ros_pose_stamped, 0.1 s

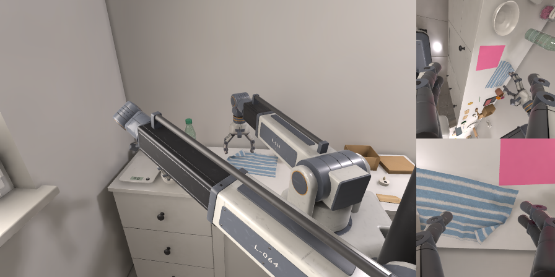R 300 -636 903, 1 -2 -100, 99 11 1, 103, tips 0 -61 146, 12 60 147, -12 59 147. L 521 -327 1039, -21 -52 -83, 23 -85 47, 126, tips 0 75 145, 12 -74 147, -12 -74 147. Camera 242 363 1478, 18 -87 -46, -98 -18 -5
right_pose: {position: {x: 0.2996, y: -0.6358, z: 0.9030}, orientation: {x: 0.668, y: 0.744, z: -0.003, w: 0.010}}
right_gripper: {position: 0.1027}
right_thumb: {thumb_x: 0.0000, thumb_y: -0.0605, thumb_z: 0.1460}
right_index: {index_x: 0.0115, index_y: 0.0599, index_z: 0.1470}
right_middle: {middle_x: -0.0115, middle_y: 0.0586, middle_z: 0.1465}
left_pose: {position: {x: 0.5210, y: -0.3267, z: 1.0387}, orientation: {x: 0.953, y: 0.084, z: -0.131, w: 0.259}}
left_gripper: {position: 0.1261}
left_thumb: {thumb_x: 0.0000, thumb_y: 0.0751, thumb_z: 0.1455}
left_index: {index_x: 0.0115, index_y: -0.0741, index_z: 0.1465}
left_middle: {middle_x: -0.0115, middle_y: -0.0741, middle_z: 0.1465}

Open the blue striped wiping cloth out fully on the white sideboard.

right_pose: {position: {x: 0.3004, y: -0.6388, z: 0.8994}, orientation: {x: 0.697, y: 0.717, z: -0.007, w: 0.018}}
right_gripper: {position: 0.0881}
right_thumb: {thumb_x: 0.0000, thumb_y: -0.0556, thumb_z: 0.1455}
right_index: {index_x: 0.0115, index_y: 0.0487, index_z: 0.1464}
right_middle: {middle_x: -0.0115, middle_y: 0.0465, middle_z: 0.1466}
